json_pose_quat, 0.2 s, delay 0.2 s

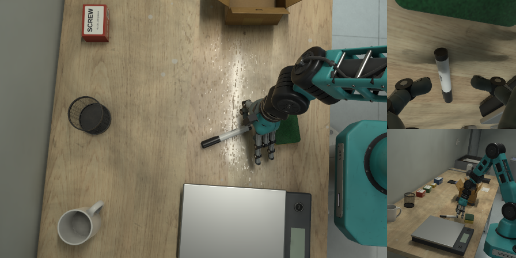R 391 -61 43, 23 24 -94, -44 89 11, 39, tips 0 -28 107, 19 83 111, 0 26 109, -19 83 111. Camera 519 59 985, 1 -12 -99, -100 -6 0
{"arm": {"position": [0.391, -0.061, 0.043], "rotation": [0.140, -0.215, 0.962, 0.091], "gripper": 0.039, "thumb": [0.000, -0.028, 0.107], "index": [0.019, 0.083, 0.111], "middle": [0.000, 0.026, 0.109], "ring": [-0.019, 0.083, 0.111]}}

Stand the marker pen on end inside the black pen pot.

{"arm": {"position": [0.402, -0.060, 0.010], "rotation": [0.140, -0.211, 0.964, 0.086], "gripper": 0.022, "thumb": [0.000, -0.019, 0.105], "middle": [0.000, 0.013, 0.104]}}
